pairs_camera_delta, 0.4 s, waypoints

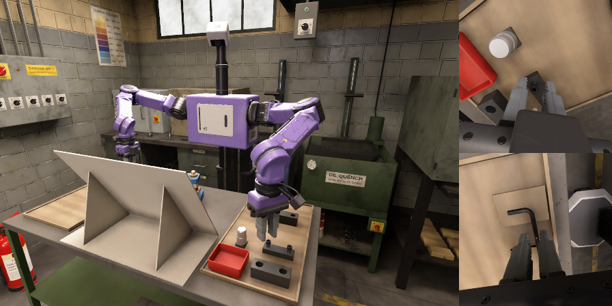R -456 75 1104, 0 95 31, 37 -29 88, 15. L 99 212 631, 1 95 30, 90 -14 42, 25. Base. Camera 453, -1 -95 -30

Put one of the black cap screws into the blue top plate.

L: position x=-1 y=+12 z=+4 rotation rx=+0.0 ry=-5.0 rz=-1.6 | base forward=+0 left=+0 turn_left=+0.0
